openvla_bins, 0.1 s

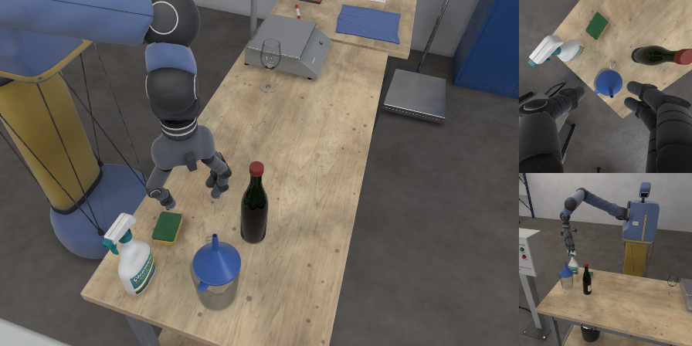R -138 40 790, -2 64 77, 90 -32 30, 70, tips 0 -47 177, 15 45 178, -15 45 178. Camera 999, 4 -66 -75

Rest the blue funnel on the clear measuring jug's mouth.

done
